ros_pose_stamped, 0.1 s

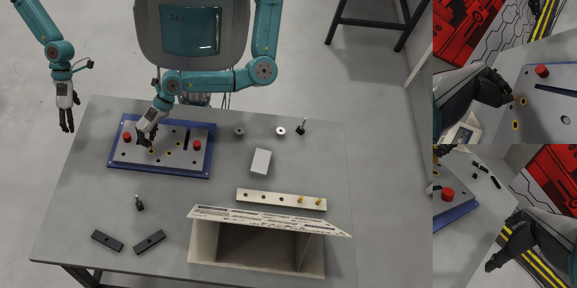R 349 -390 118, 0 0 -100, 100 0 0, 96, tips 15 -12 123, 21 106 124, 4 106 125. L 428 -123 111, 11 -1 -99, -76 64 -9, 2, tips 15 -38 124, 22 -55 125, 4 -56 125. Base. Camera 1126 83 1180, -54 1 -84, -3 100 4
right_pose: {position: {x: 0.3485, y: -0.3896, z: 0.1183}, orientation: {x: 0.707, y: 0.707, z: 0.000, w: 0.000}}
right_gripper: {position: 0.0960}
right_thumb: {thumb_x: 0.0150, thumb_y: -0.0119, thumb_z: 0.1231}
right_index: {index_x: 0.0212, index_y: 0.1056, index_z: 0.1243}
right_middle: {middle_x: 0.0040, middle_y: 0.1062, middle_z: 0.1253}
left_pose: {position: {x: 0.4278, y: -0.1228, z: 0.1110}, orientation: {x: -0.424, y: 0.904, z: -0.025, w: 0.047}}
left_gripper: {position: 0.0020}
left_thumb: {thumb_x: 0.0154, thumb_y: -0.0383, thumb_z: 0.1241}
left_index: {index_x: 0.0217, index_y: -0.0545, index_z: 0.1248}
left_middle: {middle_x: 0.0036, middle_y: -0.0561, middle_z: 0.1252}
base: {forward: 0.0000, left: 0.0000, turn_left: 0.000}

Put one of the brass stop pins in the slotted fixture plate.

right_pose: {position: {x: 0.3487, y: -0.3893, z: 0.1182}, orientation: {x: 0.707, y: 0.707, z: 0.000, w: 0.000}}
left_pose: {position: {x: 0.4260, y: -0.1255, z: 0.0910}, orientation: {x: -0.424, y: 0.904, z: -0.027, w: 0.047}}
left_gripper: {position: 0.0003}
left_thumb: {thumb_x: 0.0155, thumb_y: -0.0471, thumb_z: 0.1214}
left_index: {index_x: 0.0211, index_y: -0.0505, index_z: 0.1233}
left_middle: {middle_x: 0.0041, middle_y: -0.0508, middle_z: 0.1228}
base: {forward: 0.0000, left: 0.0001, turn_left: 0.000}
